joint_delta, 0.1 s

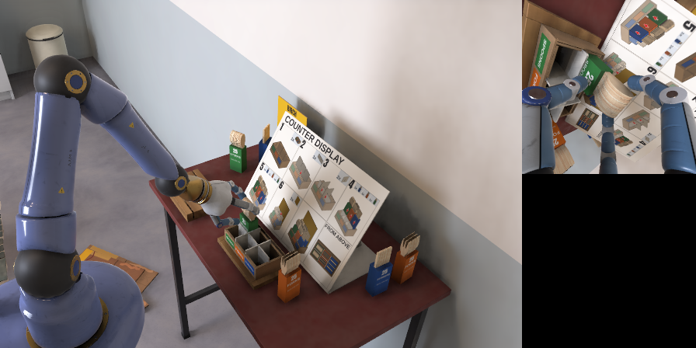R joints -43 30 -38 135 6 -23 21, 557 12 927, 72 -15 -68, 66 -14 73, 57, tips 0 -39 147, 30 18 147, -31 17 147. Torso joints 536. Base. Camera -109 -731 1812, 55 57 -61, 72 -69 1

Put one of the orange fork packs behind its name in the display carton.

R496494496500501505496501t500500500i502501500m499501500 B500500500
